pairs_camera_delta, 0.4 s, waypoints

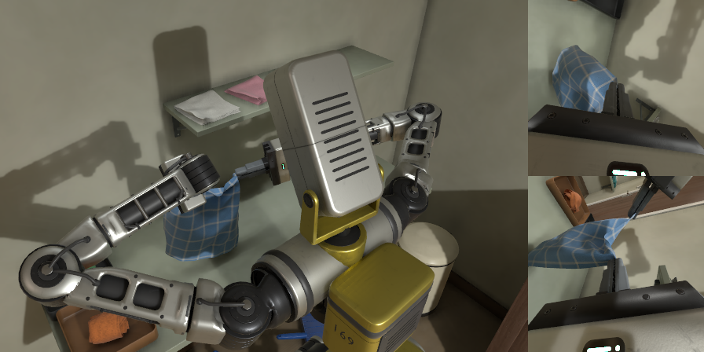R -59 -6 1085, -95 30 -12, -16 -75 -65, 2. L -212 35 974, -45 18 88, -43 -90 -3, 2. Base. Camera 917, 0 -80 -60

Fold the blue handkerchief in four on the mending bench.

R: position x=+0 y=+0 z=+5 rotation rx=-15.4 ry=+6.5 rz=-1.6 grip=-2 | L: position x=+0 y=+0 z=+0 grip=-2
